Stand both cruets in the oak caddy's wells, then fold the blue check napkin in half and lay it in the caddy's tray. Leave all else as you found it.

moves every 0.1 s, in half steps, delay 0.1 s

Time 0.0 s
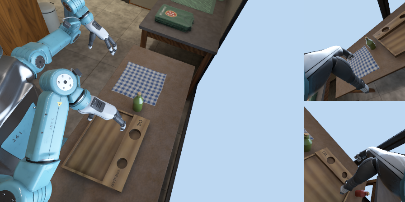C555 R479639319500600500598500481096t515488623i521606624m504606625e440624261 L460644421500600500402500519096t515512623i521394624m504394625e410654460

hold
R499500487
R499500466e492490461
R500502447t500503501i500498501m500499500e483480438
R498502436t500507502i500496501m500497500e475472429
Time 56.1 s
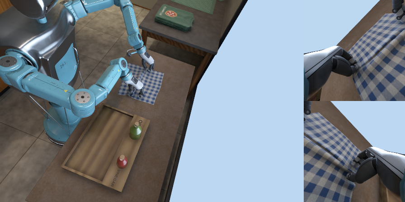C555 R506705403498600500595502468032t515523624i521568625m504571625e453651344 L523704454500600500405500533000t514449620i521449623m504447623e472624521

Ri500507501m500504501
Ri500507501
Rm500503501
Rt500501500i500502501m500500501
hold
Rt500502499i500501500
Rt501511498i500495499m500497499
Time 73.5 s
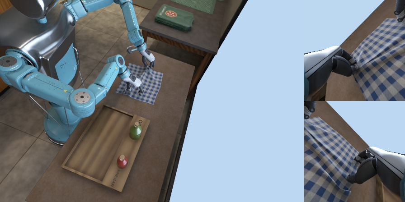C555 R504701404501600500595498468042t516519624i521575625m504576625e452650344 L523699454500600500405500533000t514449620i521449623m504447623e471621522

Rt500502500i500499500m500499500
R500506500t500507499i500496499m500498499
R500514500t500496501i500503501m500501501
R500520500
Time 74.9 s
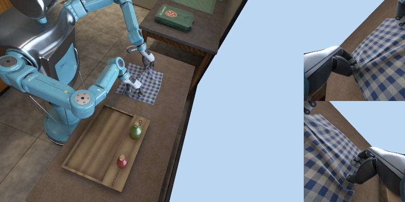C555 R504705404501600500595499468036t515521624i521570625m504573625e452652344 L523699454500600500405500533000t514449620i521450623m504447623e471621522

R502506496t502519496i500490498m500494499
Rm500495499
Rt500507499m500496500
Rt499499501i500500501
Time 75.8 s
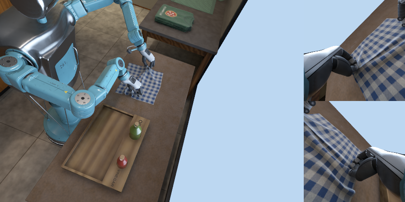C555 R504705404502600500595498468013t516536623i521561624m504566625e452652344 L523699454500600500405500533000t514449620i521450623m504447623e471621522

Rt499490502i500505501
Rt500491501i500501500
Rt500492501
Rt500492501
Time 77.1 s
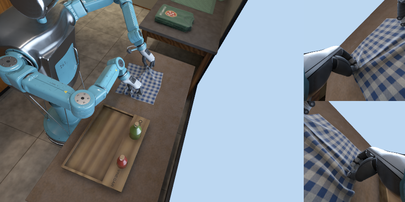C555 R505704404502600500595498468022t515529625i521565626m504566626e452652344 L523699454500600500405500533000t514449620i521450623m504447623e471621522

Rm500499500
Rt499493501
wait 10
Rt499492500
hold
hold
Rt499493501
Rt499493501
Rt500501500i500497499m500498499
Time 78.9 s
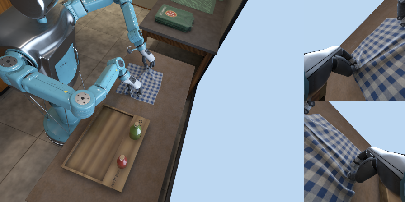C555 R505705404502600500595498468023t515527624i521565626m504565626e452652344 L523699454500600500405500533000t514449620i521450623m504447623e471621522

Rt501506499i500494499m500497499
Rt501508499
Ri500496499m500498499
Rt500504500m500498500
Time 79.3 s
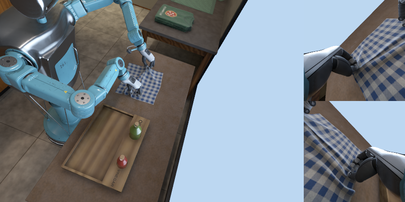C555 R504705404501600500595499468016t515530624i521559625m504562625e452652344 L523698454500600500405500533000t514449620i521450623m504447623e471621522

Rt500502500
Rt500501500i500501501
hold
hold
Rt501500500
hold
hold
Ri500501500
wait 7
R502506499501500506500e501494502
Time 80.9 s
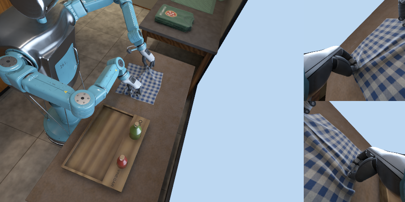C555 R504705404501600500595499468016t515530624i521560625m504560625e452652344 L523699454500600500405500533000t514449620i521450623m504447623e471621522

R502506499503500510500
R502506499502500508500i500501500m500501500
R502506499t500500501i500503501m500502501 L500500500
Ri500504501m500503501
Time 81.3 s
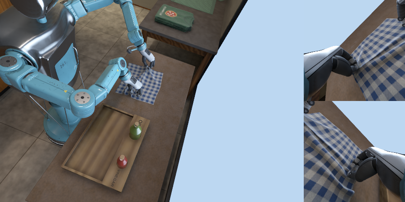C555 R504705404497600501595504468015t516530624i521559624m504560625e452651344 L523699454500600500405500533000t514449620i521450623m504447623e471621522

hold
Rt500501500i500503501m500501501
Rt500505499i500499500m500499500
Rt500509497i500497499m500498499
Rt501515496i500493498m500496499
Rt501515495i500492497m500496498
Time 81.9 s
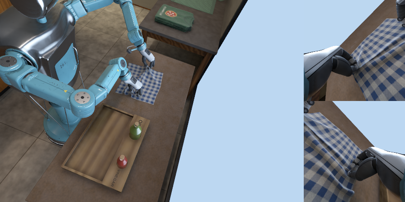C555 R505705404497600501595504468010t516534624i521558624m504560624e452651344 L523698454500600500405500533000t514449620i521450623m504447623e470621522

Rt501514495i500491497m501495499
Rt502515493i499490496m501494498
Rt502514494i499489496m500494499
Rt502514493i499488495m500495498
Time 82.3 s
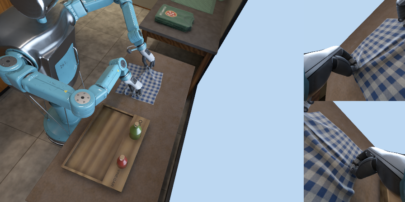C555 R505705404496600501595504468000t516547620i521554623m505555623e452651344 L523698454500600500405500533000t514449620i521450623m504447623e471621522

Rt503514493i499487494m500495498
Rt503515493i499486494
hold
Rm500496498
Rt504515493i500485494m500495499
Rm500495498
Rt504516492
Ri502484493
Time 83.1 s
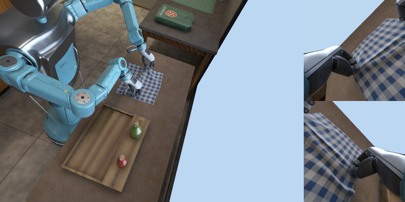C555 R505705404497600502595504468000t514548620i517553624m504551623e452651344 L523698454500600500405500533000t514449620i521450623m504447623e470621522

Rt505517491m501495498
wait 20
R499502498
R499498498499500498500 L500500500
R501492497498500497500 L500498500499500498500
R501488497 L498498501
R500484500499500498500t504517492 L498498501499500498500
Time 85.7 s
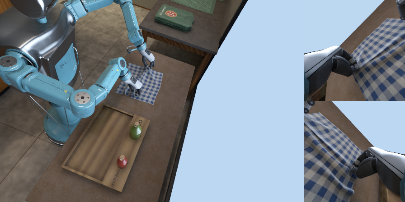C555 R505704404498600501595502468000t514548620i517553624m504551623e452651344 L523698454501600500405501533000t514449620i521450623m504447623e470621522

R500482500498500497500 L498498501
R500478500t501492504i504502501m500501502 L498498501499498498500
R500476500501500497500t501495504i504499501m500499502 L498496501
R500474500501500497500i503498501 L498490501501500497500
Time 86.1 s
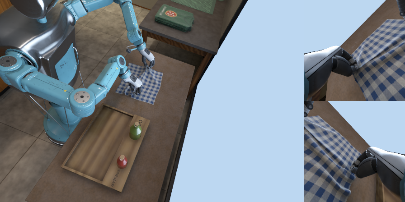C555 R505700404500600500595500468000t514547621i518554624m504551624e453649344 L523698454502600499405502532000t514449620i521450623m504447623e470621523

R502474499498500497500i501496500 L500480500
R501470502498500497500t501506498i499495498m500497499 L500472500499500498500
R501468502t502518493i499488495m500493497 L500468500e492490509
R501468502499500498500t504528486i498482491m501490494 L498468501499500498500
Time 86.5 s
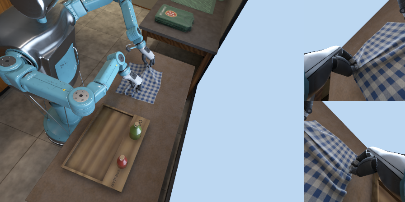C555 R505695404502600499595498468000t515543624i521552625m504551625e453646344 L523694454503600499405504532000t514449620i521450623m504447623e469619524

R500468500498500497500t504527486 L497468499
R500466500 L497466499
R502464499499500498500e502474499 L498464501499500498500
R500464500 L501464502
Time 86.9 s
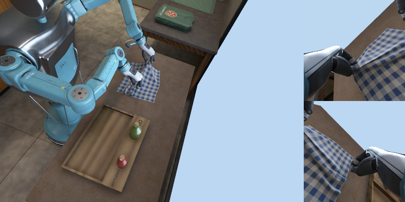C555 R505687404504600499595496468000t515548623i523552625m506549624e453643344 L522687454504600499405505532000t514449620i521450623m504447623e467616525

R500464500 L501466502
R500464500 L500464500
R500466500 L499464498
R501466502 L499466498
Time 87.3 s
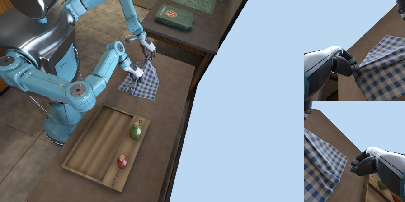C555 R505680404504600498595495468000t515548623i523552625m506549624e453638344 L522679454505600498405505532000t514449620i521450623m504447623e465613526

R500466500 L499466498
R500466500 L500464500
R500466500 L500464500
R500466500 L500466500
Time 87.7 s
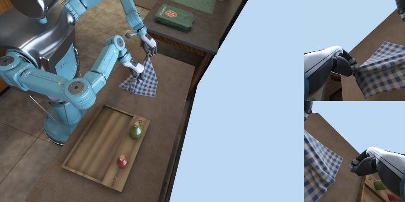C555 R505672404504600498595495468000t515548623i523552625m506549624e453634344 L522672454505600498405505532000t514449620i521450623m504447623e463610526

R502466499 L502466499
R501466502e498476504 L502466499
R501466502 L500468500
R500470500 L500470500
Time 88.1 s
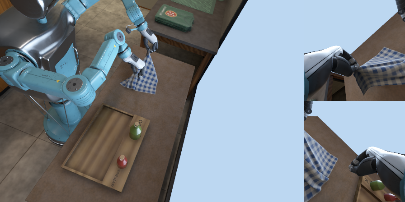C555 R505665404504600498595495468000t515548623i523552625m506549624e453630345 L522664454505600498405505532000t514449620i521450623m504447623e462607526

R500474500 L500474500
R500478500 L500480500
R500484500 L500484500
R500490500
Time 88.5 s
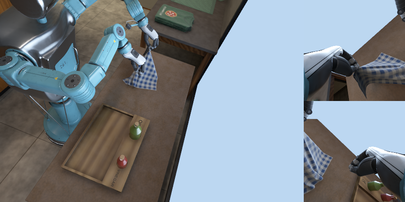C555 R505659404504600498595495468000t515548623i523552625m506549624e452627346 L522659454505600498405505532000t514449620i521450623m504447623e460604526

L500496500
hold
hold
hold
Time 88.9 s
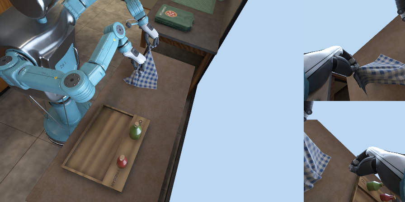C555 R505658404504600498595495468000t515548623i523552625m506549624e452626346 L522657454505600498405505532000t514449620i521450623m504447623e460604526

hold
hold
hold
hold
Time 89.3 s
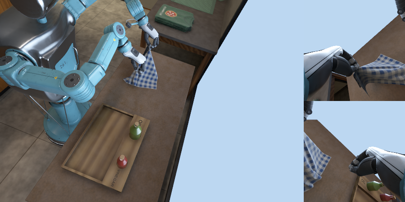C555 R505658404504600498595495468000t515548623i523552625m506549624e452626346 L522657454505600498405505532000t514449620i521450623m504447623e460604526

hold
hold
hold
hold
hold
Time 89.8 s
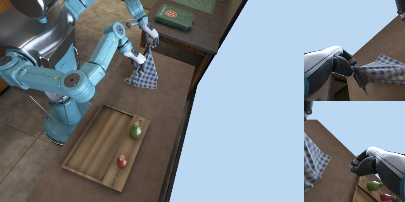C555 R505658404504600498595495468000t515548623i523552625m506549624e452626346 L522657454505600498405505532000t514449620i521450623m504447623e460604526

hold
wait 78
R500506504t503523488 L501506506e504510507
R501512511t502515493i497488495m499495497 L505512513
R504516516t500497499i498500498m499504499 L505518518
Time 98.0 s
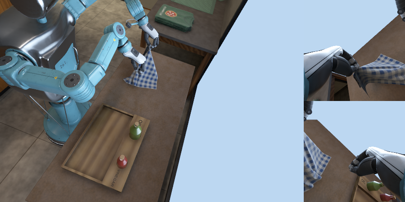C555 R505658404504600498595495468000t515548623i523552625m506549624e452626346 L522658454505600498405505532000t514449620i521450623m504447623e460605527

R504520516t500492502i499502500m499505501 L506522519
R505522518t500487502i500507500m499511501 L506522519
R504524519t500492502i500503501m499506502 L507524521
R505526520501500502500t500490500i500508500m499508500 L507526524
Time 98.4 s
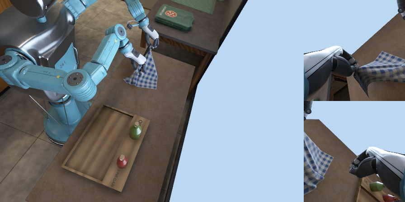C555 R506662408504600498595495468000t515541624i521555625m505554625e454628349 L524662458505600498405505532000t514449620i521450623m504447623e460607529

R507528521t500498500i500502500m500502500 L507528524
R507530521t500493500i500507500m500506500 L508530523
R505530520t500498500i500502500m500502500 L508530523
R506530519t500493500i500507500m500507500 L507532524
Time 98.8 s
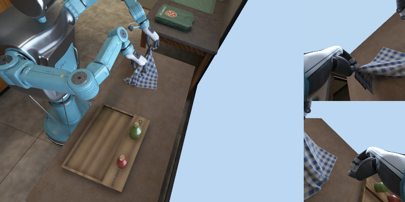C555 R508668412503600499595496468013t515533624i521561625m504561625e455631353 L525668463505600498405505532000t514449620i521450623m504447623e460611532

R506530519t500498500i500501500m500502500 L507532524
R506532519501500502500t500493500i500506500m500506500 L507534521
R505532518t500498500i500502500m500502500 L506536519
R505532518t500493500i500507500m500507500 L505536518
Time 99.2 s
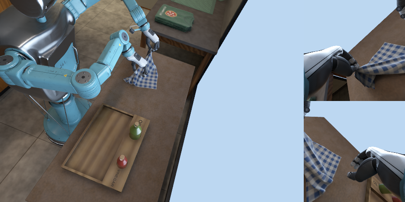C555 R509675416503600499595497468023t515528624i521566625m504566625e456635357 L527675468505600498405505532000t514449620i521450623m504447623e459614535

R507532517t500498500i500502500m500502500 L507536517501500502500
R505532518t500493500i500506500m500506500e503510514 L506534515e505520504
R504532516t500498500i500501500m500501500 L505534513502500503500
R505528513t500493500i500507500m500507500 L504532511
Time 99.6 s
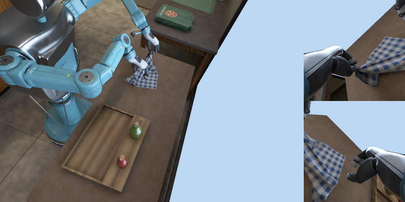C555 R510682420502600499595497468034t515523624i521571625m504571625e457638361 L528683471504600499405504532000t514449620i521450623m504447623e460618536

R503528514t501498500i500502500m500502500 L503530510501500502500
R502526512t501493500i500507500m500507500 L503530510501500502500
R503524510t500498500i500501500m500501500 L505528509502500503500
R503522510t500493500i500506500m500506500 L503524505
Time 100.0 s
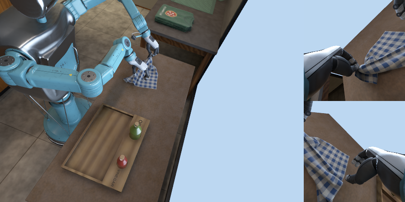C555 R511688423502600499595497468044t515518624i521576625m504576625e458641363 L529689474502600500405502532000t514449620i521450623m504447623e461621536

R504518507t500490500i500510500m500510500 L500520504
R502510503t500488500i500512500m500512500
Rt500491500i500509500 L501504502
hold
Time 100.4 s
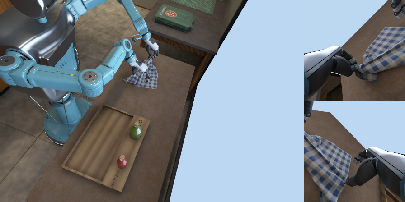C555 R512692424502600499595497468064t515508625i521586626m504586626e458644365 L529693475501600500405501532000t514449620i521450623m504447623e462622536

hold
R502514508501500502500t500503500i500498500m500497500
R504528516502500503500t500504500i500498500m500499500
R503536514t501514500i500492500m500496499
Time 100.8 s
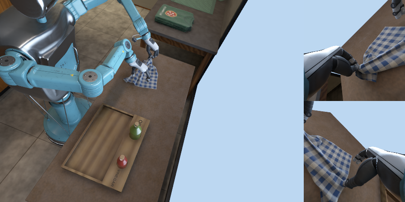C555 R512693425502600499595498468072t515504624i521590626m504590625e458644366 L529694475501600500405501532000t514449620i521450623m504447623e462622536

R501534506t500502500i500497500m500498500
R500534500t500508500i500494500m500496500
R500530500t499495500i500502500m500500501
R500526500e501506502
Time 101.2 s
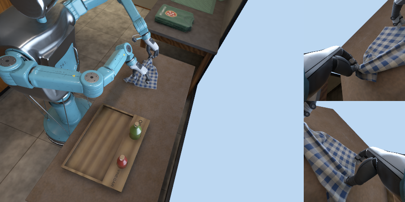C555 R512700427501600500595499468060t515511625i521585626m504586625e457648368 L529694475501600500405501532000t514449620i521450623m504447623e462622536

R500520500m500501500
R500514500
R500510500
R500506500
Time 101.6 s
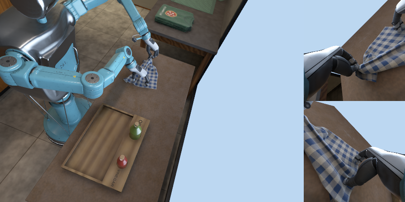C555 R512705427501600500595499468064t515508625i521587626m504586626e457650368 L529694475501600500405501532000t514449620i521450623m504447623e462622536

hold
Rt501499500
Rt501502500i500499500m500499500
Rt501509500i500495500m500497500
Rt501516499i499490500m500494500
R500506500t501519498i499489499m500493499
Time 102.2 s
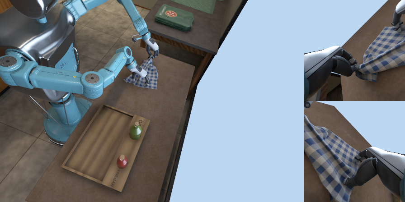C555 R512705427501600500595499468063t515508625i521585626m504586625e457650368 L529694475501600500405501532000t514449620i521450623m504447623e462622536

Rt502523497i500488499m500490499
Rt501515498i500491499m500491499
Rt501508499i500495500m500495500
Rt500495501i500501500m500501500
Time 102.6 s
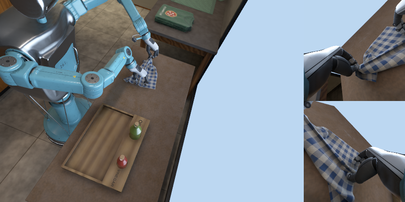C555 R513705427501600500595499468032t516528623i521573625m504577624e457650368 L529694475501600500405501532000t514449620i521450623m504447623e462622536

Rt499486502i500506500m500505501
Rt499484502i500508501m500506501
Rt499484502i500508501
Rt499485501m500503500
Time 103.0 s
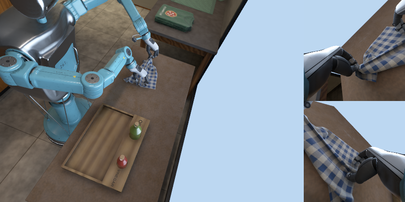C555 R513705427502600500595499468040t516523623i521577625m504578625e457650368 L529694475501600500405501532000t514449620i521450623m504447623e462622536

Rt499485500i500501499m500502500
Rt499486500
Rt499488500i500499500
hold
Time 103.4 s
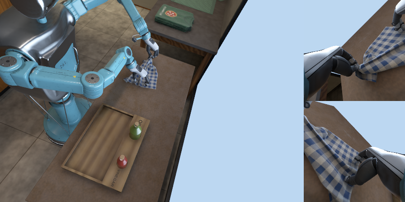C555 R513705427501600500595499468053t515513624i521581625m504581625e457650368 L529694475501600500405501532000t514449620i521450623m504447623e462622536

Rt500502500i500498500m500499500
Rt501512499i500494499m500497499
Rt501520497i500489498m500494499
Rt502524496i500487498m500493499
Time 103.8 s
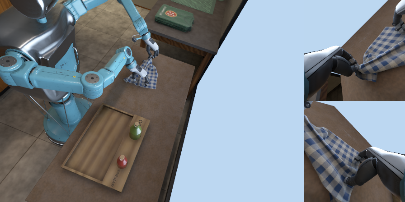C555 R512705427501600500595499468051t515513624i521577625m504580625e457650368 L529694475501600500405501532000t514449620i521450623m504447623e462622536

Rt501518497i500491499m500494499
Rt501508499i500496500m500495500
Rt500499502m500496501
Rt500496502i500501501
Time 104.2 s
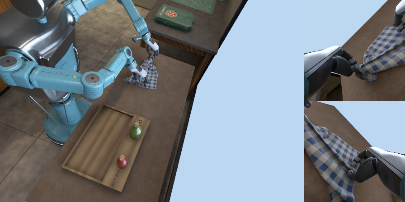C555 R513705427501600500595499468023t516533621i521567624m504574624e457650368 L529694475501600500405501532000t514449620i521450623m504447623e462622536

Rt499494502i500503501m500498501
Rt499491501i500506501m500500501
Rt499489501i500507501m500502500
Rt499489501m500502500
Rt500490501m500502500
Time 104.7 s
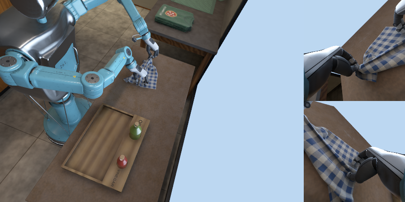C555 R513705427502600500595498468032t515526623i521572625m504574625e457650368 L529694475501600500405501532000t514449620i521450623m504447623e462622536

Rt500490501
Rt500491501i500502500
Rt500496501i500499500m500499500
Rt500502500i500497500
Rt500507500i500494500m500498500
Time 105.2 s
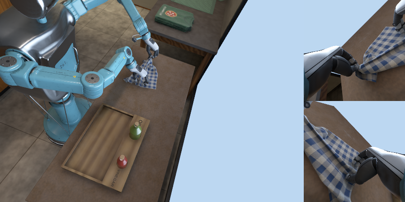C555 R513705427501600500595499468039t515521624i521575625m504575625e457650368 L529694475501600500405501532000t514449620i521450623m504447623e462622536

Rt501511499i500493499m500497500
Rt501513498i500492498m500496499
Rt501514497i500492498m500495499
Rm500495499
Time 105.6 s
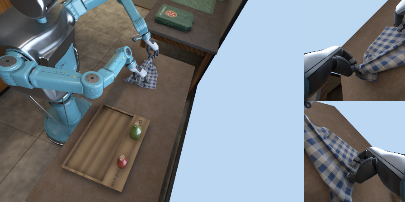C555 R512705427501600500595499468029t515526624i521567624m504572625e457650368 L529694475501600500405501532000t514449620i521450623m504447623e462622536

Rt500505499
Rt500499501i500500501
Rt500501500i500498500m500497500
Rt500501500
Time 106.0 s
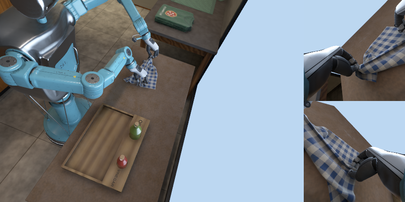C555 R513705427501600500595499468015t516536622i521563624m504568624e457650368 L529694475501600500405501532000t514449620i521450623m504447623e462622536

Rt500506499i500495499m500496500
hold
Rt500503500
Rt500498501i500500501
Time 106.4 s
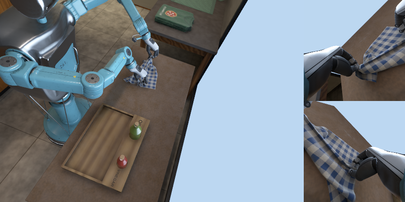C555 R513705427501600500595499468008t516540621i521559623m504565624e457650368 L529694475501600500405501532000t514449620i521450623m504447623e462622536

Rt500496501i500502501
Rt500495502m500499501
Rt499495502i500503501
Rt499495502
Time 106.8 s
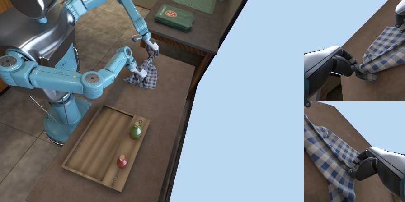C555 R512705427501600500595499468010t516537622i521560624m504564624e457650368 L529694475501600500405501532000t514449620i521450623m504447623e462622536

hold
Ri500502501
R498504501499500498500t499493501i500504501m500502501
R498504501498500497500t499489502i500507501m500504501
Rt499486501i500509500m500507500
Rt500485501i500509500m500507500
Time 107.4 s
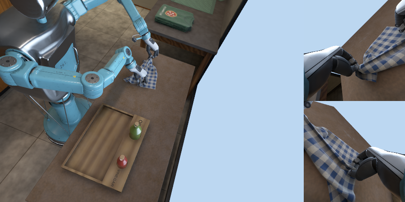C555 R513705427503600499595497468015t515535623i521564625m504565625e457650368 L529694475501600500405501532000t514449620i521450623m504447623e462622536

Rt500485501i500505500m500504500
Rt500486501i500502500
Rt499487501
Rt499485501i500502500m500503500
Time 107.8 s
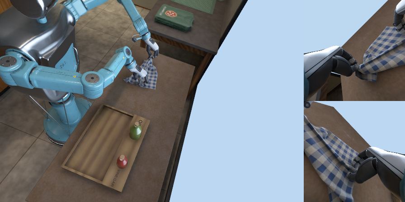C555 R513705427503600499595497468031t516526623i521572625m504571625e457650368 L529694475501600500405501532000t514449620i521450623m504447623e462622536

Rt499485501
Rt500483501i500505500m500505500
Rt500484501m500504500
hold
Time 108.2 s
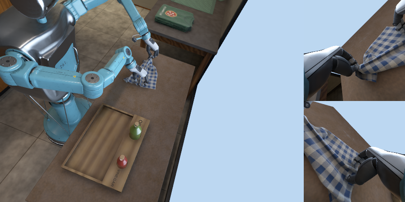C555 R513705427503600499595497468042t515518624i521574625m504574625e457650368 L529694475501600500405501532000t514449620i521450623m504447623e462622536

hold
Rt500486500i500504500m500503500
Rm500503500
R496502500
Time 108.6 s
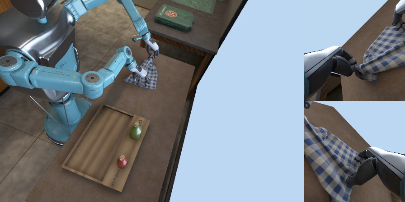C555 R513704426503600499595497468052t515512625i521578625m504578625e457650368 L529694475501600500405501532000t514449620i521450623m504447623e462622536

R496496500t500490499
R497488502t500488498i500507500m500507500
R500484500t500499500
R500490500i500509500m500510500
